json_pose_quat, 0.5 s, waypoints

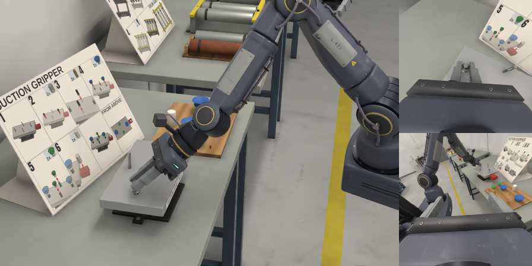R 394 -134 321, -13 95 -27, 98 8 -20, 110. L 468 617 116, 54 54 -65, 71 -70 0, 18. Camera -351 1575 951, 49 -72 -49, -82 -57 1
{"right": {"position": [0.394, -0.134, 0.321], "rotation": [0.495, -0.582, -0.543, -0.349], "gripper": 0.110}, "left": {"position": [0.468, 0.617, 0.116], "rotation": [0.162, -0.837, -0.350, -0.389], "gripper": 0.018}}

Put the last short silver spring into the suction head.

{"right": {"position": [0.394, -0.134, 0.320]}, "left": {"position": [0.468, 0.617, 0.109], "rotation": [0.163, -0.837, -0.350, -0.389], "gripper": 0.028}}
